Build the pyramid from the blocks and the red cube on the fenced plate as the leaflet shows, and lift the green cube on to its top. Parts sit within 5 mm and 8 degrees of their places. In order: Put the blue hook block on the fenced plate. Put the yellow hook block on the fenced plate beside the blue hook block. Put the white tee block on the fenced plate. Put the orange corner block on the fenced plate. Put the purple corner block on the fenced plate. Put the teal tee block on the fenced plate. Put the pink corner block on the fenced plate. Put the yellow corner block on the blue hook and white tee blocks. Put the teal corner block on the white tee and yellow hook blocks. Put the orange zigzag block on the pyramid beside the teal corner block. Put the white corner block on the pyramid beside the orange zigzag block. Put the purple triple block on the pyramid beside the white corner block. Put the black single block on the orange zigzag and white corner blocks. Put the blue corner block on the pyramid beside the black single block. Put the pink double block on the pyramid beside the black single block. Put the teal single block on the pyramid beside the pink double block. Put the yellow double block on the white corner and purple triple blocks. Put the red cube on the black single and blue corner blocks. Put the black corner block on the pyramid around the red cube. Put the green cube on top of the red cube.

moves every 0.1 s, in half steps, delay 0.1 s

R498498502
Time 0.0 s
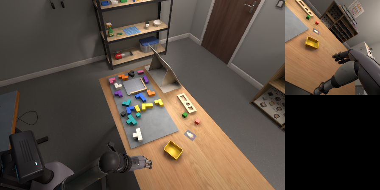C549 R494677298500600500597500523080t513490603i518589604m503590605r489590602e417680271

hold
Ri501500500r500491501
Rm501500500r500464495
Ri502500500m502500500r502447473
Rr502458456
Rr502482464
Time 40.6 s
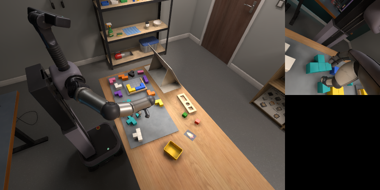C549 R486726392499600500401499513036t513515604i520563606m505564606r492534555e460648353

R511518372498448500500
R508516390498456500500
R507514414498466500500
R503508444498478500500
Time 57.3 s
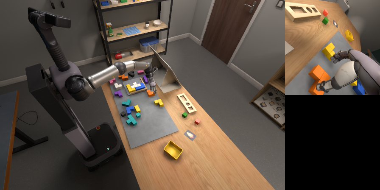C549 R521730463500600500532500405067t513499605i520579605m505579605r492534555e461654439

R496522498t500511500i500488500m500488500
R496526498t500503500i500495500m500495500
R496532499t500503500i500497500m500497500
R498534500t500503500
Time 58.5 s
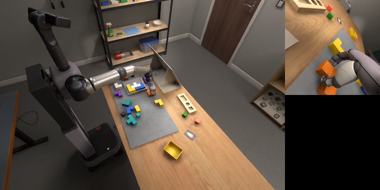C549 R521741463500600499533500406038t513514605i520565605m505565605r492534556e461665440

hold
Rt500509500i500492500m500492500
Rt500513500i500488500m500488500
Rt500513500i500488500m500488500
Rt500505499i500496500m500498500
Rt501515495i499495498m500496497r500500498
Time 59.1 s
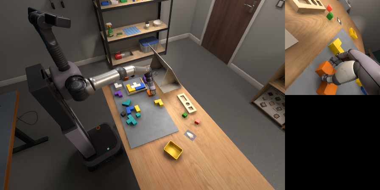C549 R521741463500600499533500406025t512519606i520557606m506557606r492534556e461665440

Rt503526490i498491496m499491495
R498488500t503528489i498488496m499489495r500500497
R496468499t503527490i498485496m499486495
R493446505500494500500i498484495r500500498
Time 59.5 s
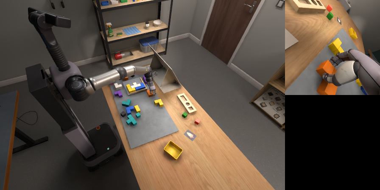C549 R521741463500600499533500406024t513523604i520559605m505559605r492534553e461665440

R486428514500482500500r500500498e501410494
R476426531500464500500r500500498
R464438548500444500500
R454460561500428500500i499485496r500500498
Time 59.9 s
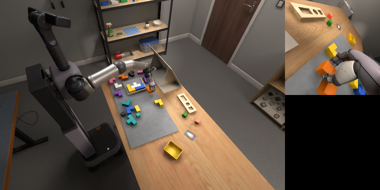C549 R519730466500600500545500411023t513522605i519558605m505558605r492534551e461652440

R451476566500420500500
R449486568500418500500
R449492568502418502500r500501498e471450506
R449494566502420502500e473458507
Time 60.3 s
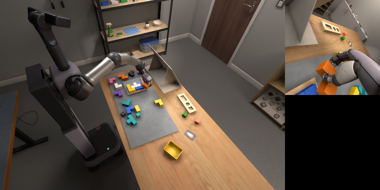C549 R511726477500600500580499440023t513522605i520558606m505558605r492534549e455638442

R451496566502420500500e477466503
R451498568500420500500e477472507
R449500568500418500500r500501499e479476505
R451500566500420500500e490484501
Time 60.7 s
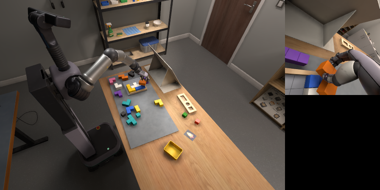C549 R504726487500600500597500477023t513522605i520558606m505558605r492535547e451632443

R454502561502426500500e503490492
R461506551502436500500e507498491
R469510540502450500500e506504497
R478512527500466500500
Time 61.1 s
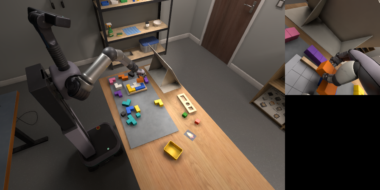C549 R495726498500600500597500525023t513522605i520558606m505558605r492536547e450630443

hold
hold
hold
hold
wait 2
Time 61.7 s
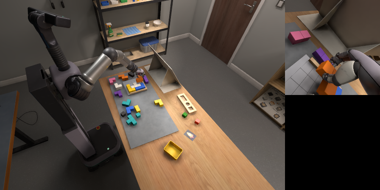C549 R493728501500600500593500535023t513522605i520558606m505558605r492536547e450631443

R498500500498498500500
R498502498498498498500
R496508498498498498500
R496512498e506510501
R498516500e513516496
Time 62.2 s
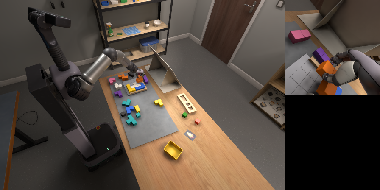C549 R493729500501600499593500536023t513522605i520558606m505558605r492536547e450631444

R498518500e517518494
R498518500
R496516498
R494514497
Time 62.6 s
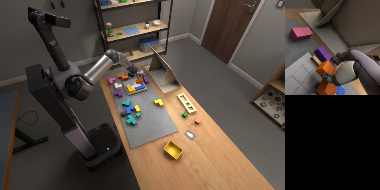C549 R493732500501600499593500536023t513522605i520558606m505558605r492536547e452634443

R494512497
R496514498
R498516500
R498518500
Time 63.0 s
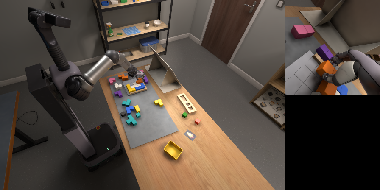C549 R493735500501600499593500536023t513522605i520558606m505558605r492536547e452635444

R498518500
R498512500t502526490r500501500
R500506498
R500504498
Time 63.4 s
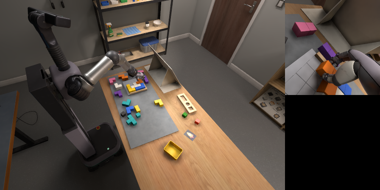C549 R493737500501600499593500536023t513522605i520558606m505558605r492536546e452637445

R500504498
hold
hold
hold
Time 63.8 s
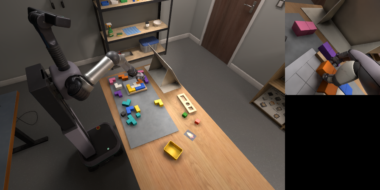C549 R493738500501600499593500536023t512522605i520558605m505558605r492537547e452638445

Rt501514496i499492498m500493497
Rt501500500i500499500m500499500
Rt500499500i500502500m500502500
Rt500498500i500503500m500503500
Rt500497500i500504500m500504500
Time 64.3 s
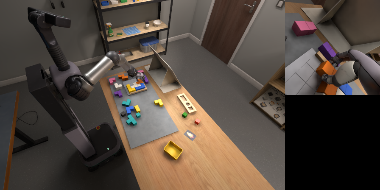C549 R493738500501600499593500536028t512519605i520560606m505560605r492537547e452638445

Rt500494500i500505500m500505500r500499502
Rt500496500i500503500m500502500r500499504
Rm500501500r500499504
Rr500499505
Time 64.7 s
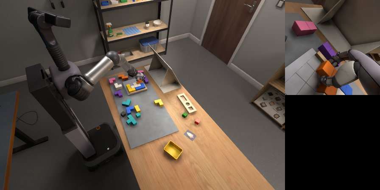C549 R493738500501600499593500536037t512515605i520564606m505564605r492536549e452638445

Rr500499504
R498490500r500499504
R498474500
R494456485500508500500
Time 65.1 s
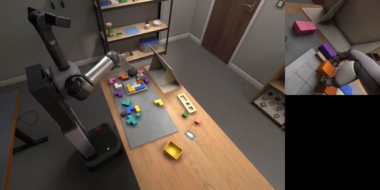C549 R493738500501600499593500536037t512515605i520564606m505564605r492534554e452638445

R487446462500522500500
R474446434500542500500
R466458407500558500500e479436477
R458470390500570500500e479442477
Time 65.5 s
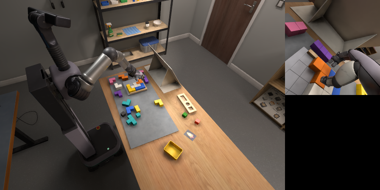C549 R491730493501600499597500522037t512515605i520564606m505564605r492534555e450630443

R457480379500576500500
R455486377500578500500
R455492377500578500500
R455500377500578500500
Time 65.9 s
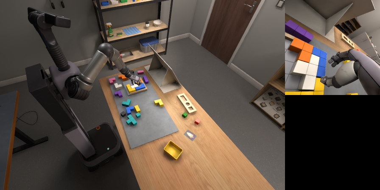C549 R484726473500600500598500480037t512515605i520564606m505564605r492534555e447621439

R455506377498578500500e505484478
R459512382498574502500e511492479
R462516390498570502500e515496480
R468516407500560500500e514500486
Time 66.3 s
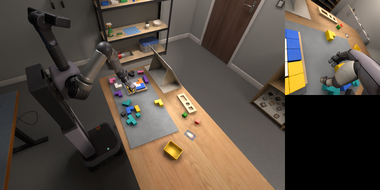C549 R477727453500600500580500440037t512515605i520564606m505564605r492534555e446617436

R473514428500546500500
R480510451500530500500
R487506474498516500500
hold
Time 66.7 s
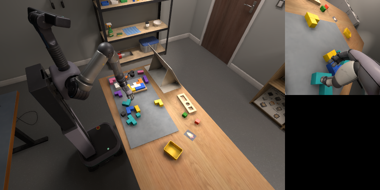C549 R473730441500600500562500422037t512515605i520564606m505564605r492534555e448617434

R498500498
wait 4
R500500502
hold
hold
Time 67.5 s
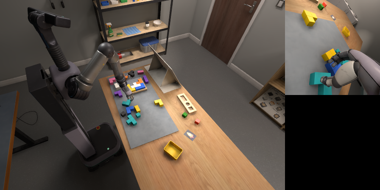C549 R473730440500600499561499421037t512515605i520564606m505564605r492534555e448617434

hold
B500501499
B500507495
B500519487
B499534478
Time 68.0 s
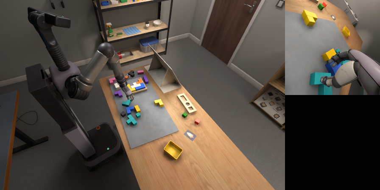C549 R473730440500600500560500420037t512515605i520564606m505564605r492534555e448617434

R493498507500500500500i500499500 B499547469
B500557463
B500563459
B500566457
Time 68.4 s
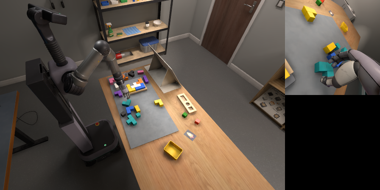C549 R464730447500600500554500416036t512515605i520564606m505564605r492534555e440617443

B500564457
R500498500 B501559460
B500550466
B500539474
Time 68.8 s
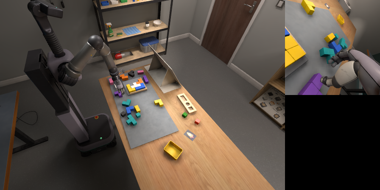C549 R454730459500600500543500410036t512515605i520563606m505564605r492534555e429617457

B500526483
R501500494
hold
hold
